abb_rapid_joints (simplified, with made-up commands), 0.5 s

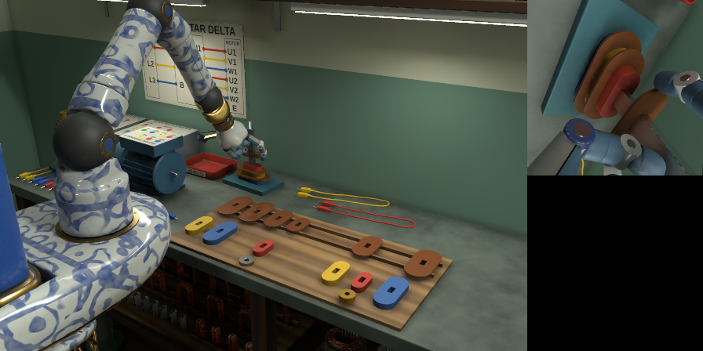R joints -16 47 -3 98 117 -9 -99, 666 103 91, 53 -5 -85, 84 -8 53, 67, tips 0 29 102, 43 20 147, -43 21 147. Torso joints 588. Base. Camera -529 -857 693, 73 55 -39, 59 -81 -3
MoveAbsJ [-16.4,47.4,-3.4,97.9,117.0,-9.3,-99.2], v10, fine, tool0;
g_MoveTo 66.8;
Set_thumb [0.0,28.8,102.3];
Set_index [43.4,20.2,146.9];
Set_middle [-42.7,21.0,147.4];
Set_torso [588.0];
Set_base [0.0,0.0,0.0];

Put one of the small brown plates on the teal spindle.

MoveAbsJ [-23.3,52.1,-12.8,97.0,122.2,-3.0,-99.1], v80, fine, tool0;
g_MoveTo 51.9;
Set_thumb [0.0,28.7,101.9];
Set_index [28.3,17.7,145.2];
Set_middle [-28.3,18.5,145.9];
Set_torso [586.7];
Set_base [0.0,-0.1,0.0];
